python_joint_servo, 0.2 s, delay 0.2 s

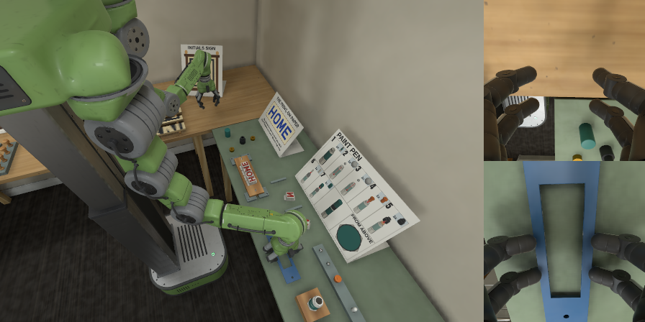R joints 29 -2 14 78 145 109 116, 402 -376 6, 0 0 -100, 100 -1 0, 48, tips 18 -32 133, 18 32 132, -18 32 132, -18 -31 133. L joints 45 -14 44 74 133 130 -93, 350 466 116, 0 0 -100, 100 -1 0, 54, tips 18 35 147, 18 -35 147, -18 -35 146, -18 36 147. Torso joints 786. Base. Camera 177 -598 920, 20 59 -78, 94 -34 -1
right.servo_j([0.509, -0.037, 0.236, 1.366, 2.529, 1.905, 2.027])
right.gripper.move(0.048)
right.move_thumb(0.018, -0.032, 0.133)
right.move_index(0.018, 0.032, 0.132)
right.move_middle(-0.018, 0.032, 0.132)
right.move_ring(-0.018, -0.031, 0.133)
left.servo_j([0.786, -0.247, 0.771, 1.283, 2.319, 2.270, -1.619])
left.gripper.move(0.054)
left.move_thumb(0.018, 0.035, 0.147)
left.move_index(0.018, -0.035, 0.147)
left.move_middle(-0.018, -0.035, 0.146)
left.move_ring(-0.018, 0.036, 0.147)
torso.move(0.786)
base.move(0.000, 0.000, 0.000)

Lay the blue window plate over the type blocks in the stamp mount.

right.servo_j([0.375, -0.121, 0.371, 1.471, 2.406, 2.129, 1.663])
right.gripper.move(0.033)
right.move_thumb(0.018, -0.027, 0.131)
right.move_index(0.018, 0.023, 0.129)
right.move_middle(-0.018, 0.023, 0.129)
right.move_ring(-0.018, -0.023, 0.130)
left.move_thumb(0.018, 0.034, 0.147)
